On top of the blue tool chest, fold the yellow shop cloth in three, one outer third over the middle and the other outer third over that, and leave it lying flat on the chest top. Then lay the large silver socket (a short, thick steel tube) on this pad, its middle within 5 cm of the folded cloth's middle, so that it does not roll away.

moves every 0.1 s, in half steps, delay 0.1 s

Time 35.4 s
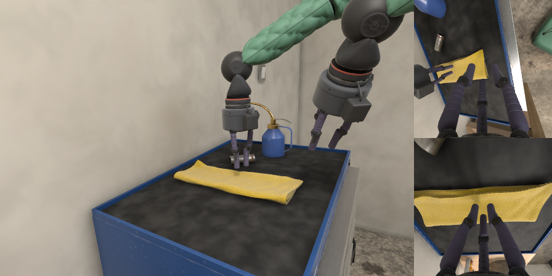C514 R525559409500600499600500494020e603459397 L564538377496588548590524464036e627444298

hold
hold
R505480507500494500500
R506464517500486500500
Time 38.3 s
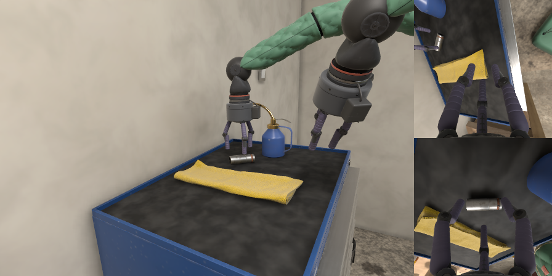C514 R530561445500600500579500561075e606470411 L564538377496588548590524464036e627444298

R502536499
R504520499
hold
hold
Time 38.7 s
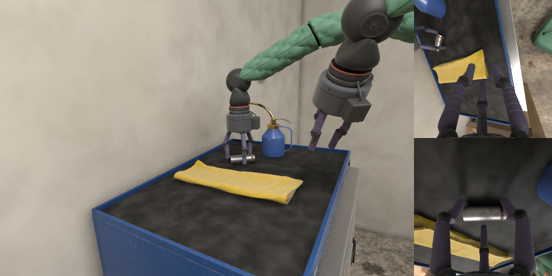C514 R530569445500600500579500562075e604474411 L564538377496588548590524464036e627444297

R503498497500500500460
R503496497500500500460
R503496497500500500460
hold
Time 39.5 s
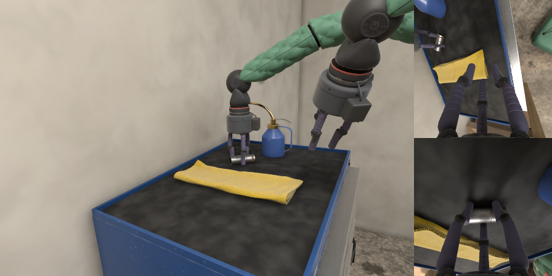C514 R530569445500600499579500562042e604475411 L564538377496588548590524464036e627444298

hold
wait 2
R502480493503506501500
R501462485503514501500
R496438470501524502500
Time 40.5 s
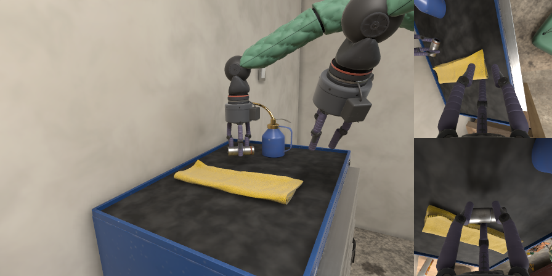C514 R528558437500600500589500545041e605467408 L564538377496588548590524464036e627444297

R472484364500544500500
R474514371500544500500
R478534389500544500500
R484548417498544501500
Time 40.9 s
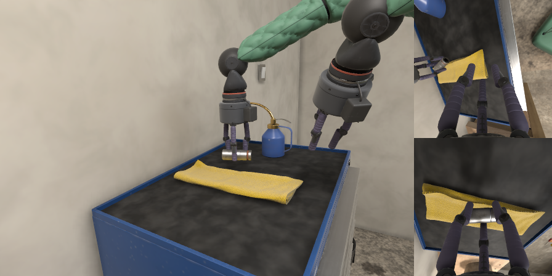C514 R523556416500600501597500522041e603461400 L564538377496588548590524464036e627444298

R491552444498542501500
R497544467498536501500
R500530483500528500500
R501514491
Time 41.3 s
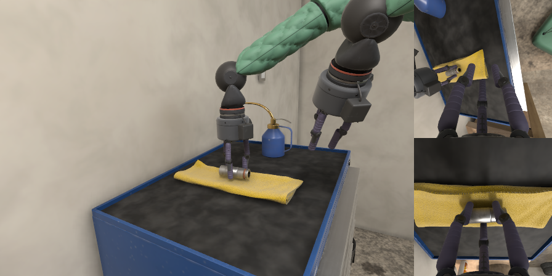C514 R521565407500600500600500500041e600465396 L564538377496588548590524464036e627444298

R502504495501508502500
hold
hold
hold
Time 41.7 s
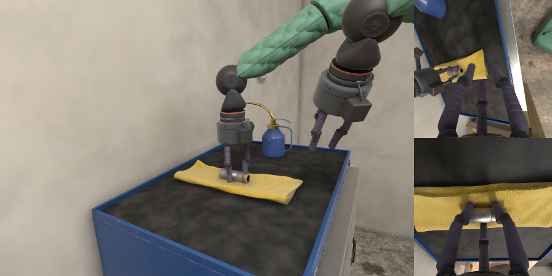C514 R521566407500600500600500495041e599466395 L564538377496588548590524464036e627444298

hold
R503498497500500500516
hold
hold
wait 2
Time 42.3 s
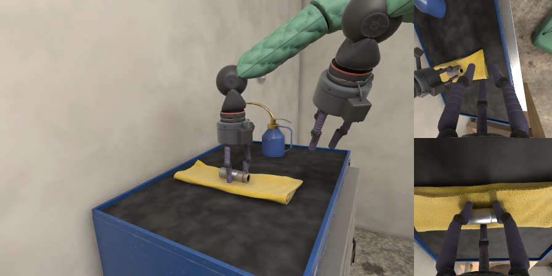C514 R521567407500600500600500495057e599466395 L564538377496588548590524464036e627444298

hold
R503488501
R502478499
R502460499
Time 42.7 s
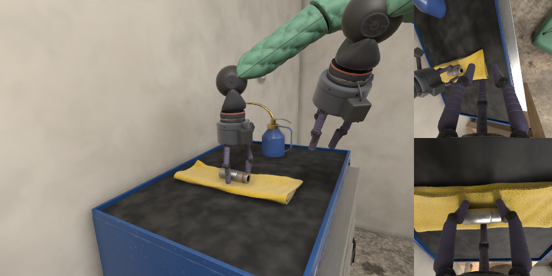C514 R521567407500600500600500495058e599466395 L564538377496588548590524464036e627444298

R504442499
R504420499
R504400499
R504388499
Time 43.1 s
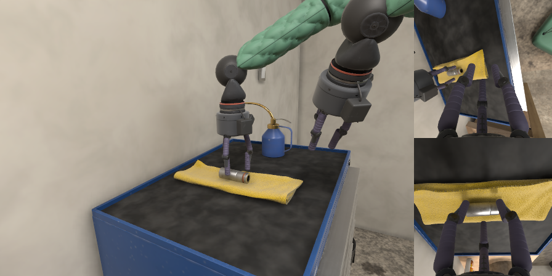C514 R520559407499600500600501495058e601462395 L564538377496588548590524464036e627444298

R504384499
R503394497
R503410497
R503434497
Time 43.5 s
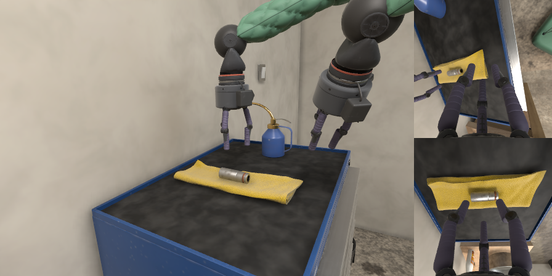C514 R521542407499600500600501495057e604454394 L564538377496588548590524464036e627444298

hold
R504480499
hold
hold
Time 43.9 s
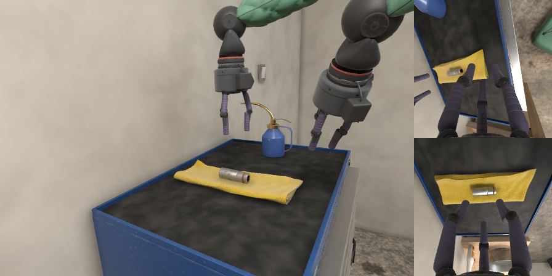C514 R521534407500600500600500495057e605451393 L564538377496588548590524464036e627445298

hold
hold
hold
hold
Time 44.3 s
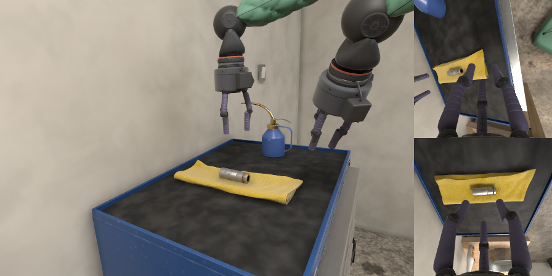C514 R521534407500600500600500495057e606451393 L564538377496588548590524464036e627444298

hold
hold
hold
hold
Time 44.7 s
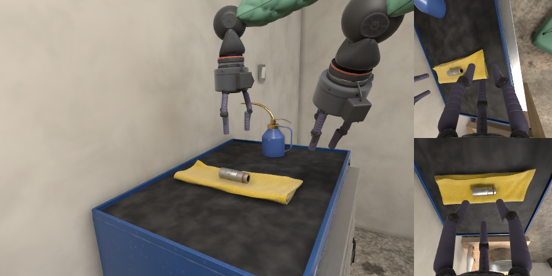C514 R521534407500600500600500495057e606451393 L564538377496588548590524464036e627444298

done
